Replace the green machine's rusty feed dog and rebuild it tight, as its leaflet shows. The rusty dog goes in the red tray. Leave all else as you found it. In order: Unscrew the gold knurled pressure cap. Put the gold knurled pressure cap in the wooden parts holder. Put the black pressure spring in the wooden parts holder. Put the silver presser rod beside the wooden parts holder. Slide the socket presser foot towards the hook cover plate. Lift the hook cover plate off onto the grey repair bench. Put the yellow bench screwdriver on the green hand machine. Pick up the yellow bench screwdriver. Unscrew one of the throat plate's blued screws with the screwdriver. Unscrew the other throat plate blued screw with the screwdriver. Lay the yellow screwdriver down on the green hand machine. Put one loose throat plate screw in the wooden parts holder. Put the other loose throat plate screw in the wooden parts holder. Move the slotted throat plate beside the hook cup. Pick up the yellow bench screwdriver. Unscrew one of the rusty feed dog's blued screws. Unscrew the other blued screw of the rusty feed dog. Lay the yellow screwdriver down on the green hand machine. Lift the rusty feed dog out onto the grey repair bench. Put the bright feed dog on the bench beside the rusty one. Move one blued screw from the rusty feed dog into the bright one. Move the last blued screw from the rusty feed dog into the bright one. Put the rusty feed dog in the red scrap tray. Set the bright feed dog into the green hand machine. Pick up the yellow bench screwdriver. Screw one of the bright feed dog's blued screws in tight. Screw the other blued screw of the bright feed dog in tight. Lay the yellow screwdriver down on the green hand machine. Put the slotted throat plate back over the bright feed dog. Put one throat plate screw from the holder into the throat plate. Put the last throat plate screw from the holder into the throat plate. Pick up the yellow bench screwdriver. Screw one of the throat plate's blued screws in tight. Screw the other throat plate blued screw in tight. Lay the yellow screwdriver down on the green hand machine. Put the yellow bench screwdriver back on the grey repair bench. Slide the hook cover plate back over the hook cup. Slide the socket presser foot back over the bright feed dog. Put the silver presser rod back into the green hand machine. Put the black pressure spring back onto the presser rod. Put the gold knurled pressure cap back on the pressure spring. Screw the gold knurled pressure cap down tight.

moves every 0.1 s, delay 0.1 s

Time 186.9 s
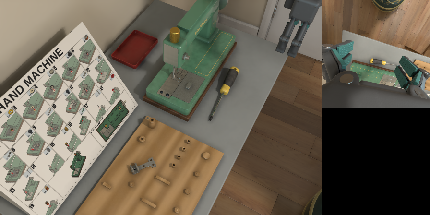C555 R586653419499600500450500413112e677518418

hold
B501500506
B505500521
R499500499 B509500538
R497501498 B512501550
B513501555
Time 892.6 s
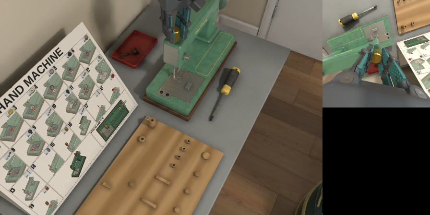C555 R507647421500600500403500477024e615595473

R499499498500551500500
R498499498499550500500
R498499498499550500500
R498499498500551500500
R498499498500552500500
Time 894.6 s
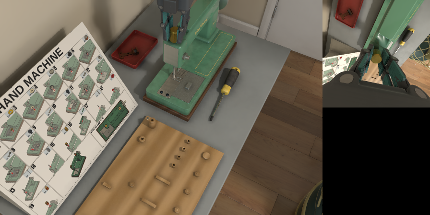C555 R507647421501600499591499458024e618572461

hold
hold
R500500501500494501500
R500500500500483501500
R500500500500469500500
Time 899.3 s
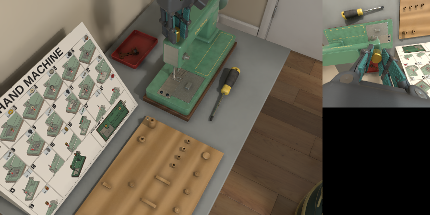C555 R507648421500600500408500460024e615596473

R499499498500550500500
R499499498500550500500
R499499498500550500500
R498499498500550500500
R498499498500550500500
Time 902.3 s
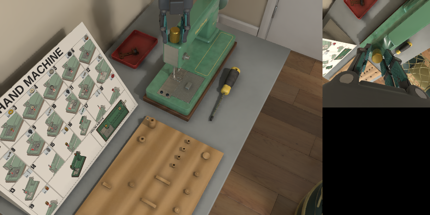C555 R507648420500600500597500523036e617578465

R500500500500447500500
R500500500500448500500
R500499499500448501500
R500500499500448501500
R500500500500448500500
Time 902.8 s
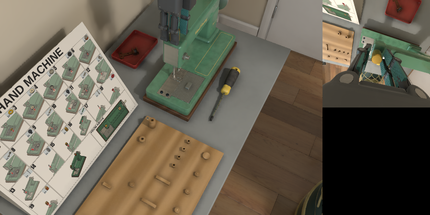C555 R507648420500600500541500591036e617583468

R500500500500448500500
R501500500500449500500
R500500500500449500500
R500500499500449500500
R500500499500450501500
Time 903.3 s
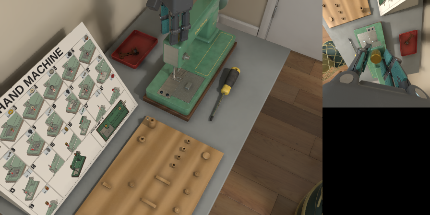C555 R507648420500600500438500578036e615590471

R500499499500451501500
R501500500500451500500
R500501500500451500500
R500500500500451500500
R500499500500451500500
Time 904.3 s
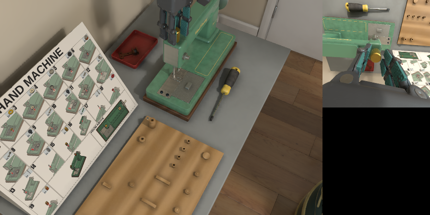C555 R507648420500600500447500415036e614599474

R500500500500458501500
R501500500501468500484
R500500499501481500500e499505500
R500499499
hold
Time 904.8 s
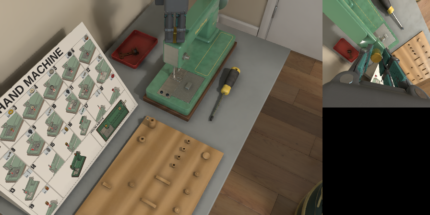C555 R507648420500600500504500400024e614601475

hold
R500499499499500500494
hold
hold
R500500499500512500500
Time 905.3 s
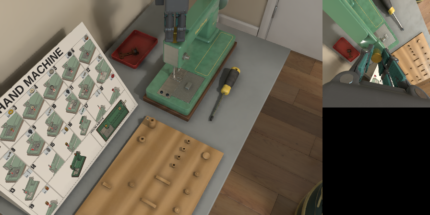C555 R507648420500600500504500400024e614602475

R500500499500525500500
R500500499500537500500e502489498
R500500498499545500500
R500500498499549500500
R500500498499551500500
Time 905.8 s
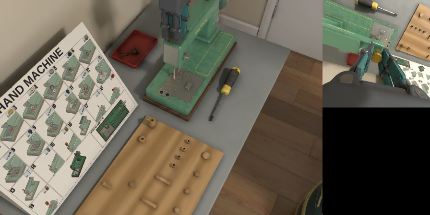C555 R507648421500600500445500417024e614598474

R499500498500551500500
R499500498500552500500
R499500498499552500500
R499500498499551500500
R499500498500551500500
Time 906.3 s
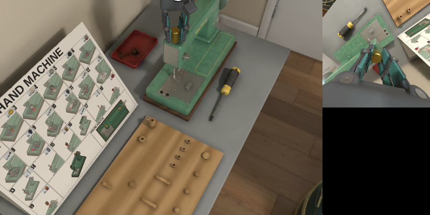C555 R507648421500600500400500510024e615592472

R499500498500552500500
R498500498500551500500
R498500498500551500500
R498500498500552500500
R498500498500552500500
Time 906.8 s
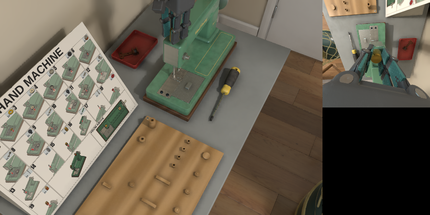C555 R507648421501600501454500589024e616586470

R499500498500551501500
R499500498500551501500
R499500498500551500500
R499500498500549500500
R499500498500542500500
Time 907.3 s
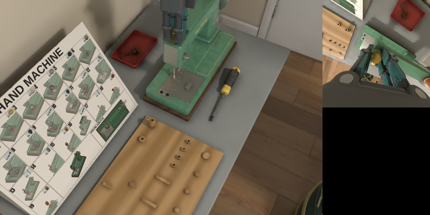C555 R507648421501600500539500592024e617581467

R499500498500535500500
R499500498500529500500
R499500498500526500500
R499500498500525500500
R499500498500523500500
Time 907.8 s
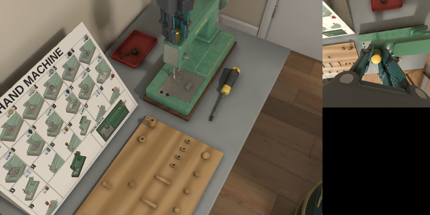C555 R507648421501600500587499549024e618576464

R499500498500517500500
R498500498500511500500
R499500498499509501500
R499500498499508501500
R499500498500508500500
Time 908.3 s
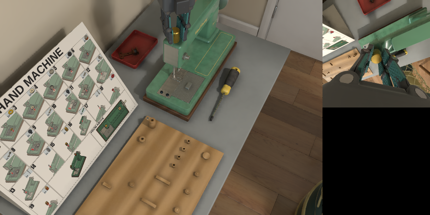C555 R507648421500600500596500528024e618574463

R498500498500511500500
R498499498500518500500
R499499498500521500500
R500500499500497500500
hold
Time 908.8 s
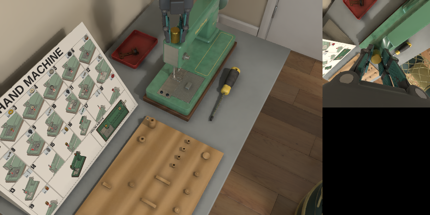C555 R507648421501600500599499511024e618573462

hold
hold
hold
R499500500500499500518
hold
hold
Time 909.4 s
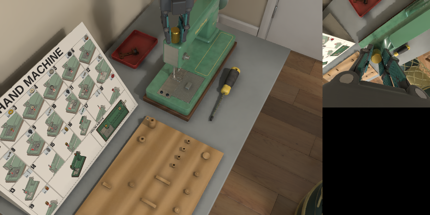C555 R507648421501600500599499515042e618574462

hold
R501498500
R500489499
R501479498
R509474491500500500506
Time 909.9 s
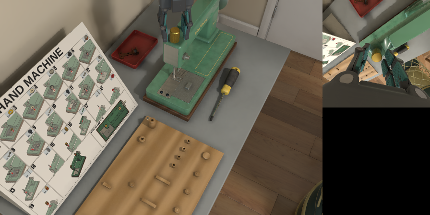C555 R507643420501600500599499515042e619572461

R519475482500500500507
R528479473
R535485467500500500505
R537488465
R537488465500500500504
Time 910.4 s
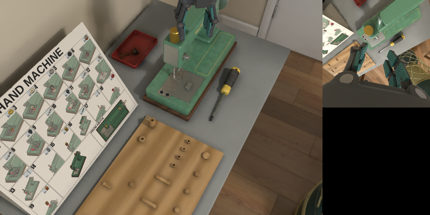C555 R523633406500600500599500515054e627560462

R535488466
R533489468
R525492475
R517495484
R508498492
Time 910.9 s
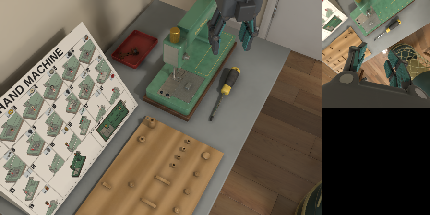C555 R538628391500600501599500515058e634551460

R502499498499500500504
hold
hold
hold
hold
hold
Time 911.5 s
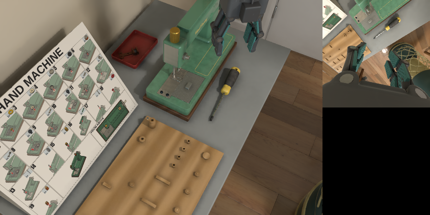C555 R539628390500600500599500515062e634551461

R500500499500500500503
R500500499500500500503
R500500500500500500496
hold
R501500500
hold
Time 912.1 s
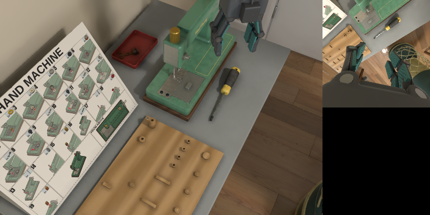C555 R539628390500600500599500515065e634551461

hold
hold
hold
hold
hold
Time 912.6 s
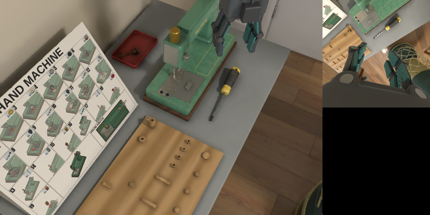C555 R539628390500600500599500515060e634551461

hold
hold
hold
hold
hold
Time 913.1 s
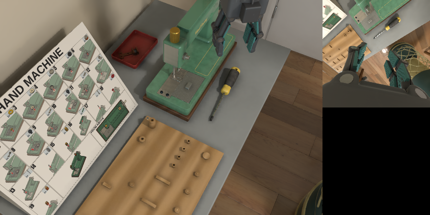C555 R539628390500600500599500515060e634551461

done
